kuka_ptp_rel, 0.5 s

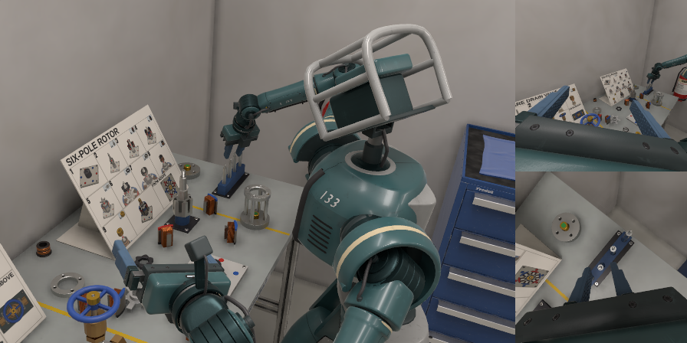R joints 56 124 -79 115 -103 56 69, 221 -633 131, 14 -35 -93, -92 -39 1, 34. L joints 44 40 16 103 -68 88 -41, 443 272 446, 36 -93 -7, -90 -33 -27, 110. Torso joints 376. Base. Camera 435 917 948, -17 -86 -49, -99 14 9

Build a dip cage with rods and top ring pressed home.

R: PTP_REL {A1 -1.69, A2 -5.04, A3 -6.75, A4 -2.98, A5 -6.32, A6 -6.62, A7 5.59}
R: GRIP(27.8)
L: PTP_REL {A1 -0.06, A2 0.02, A3 0.10, A4 0.01, A5 0.05, A6 0.03, A7 -0.02}
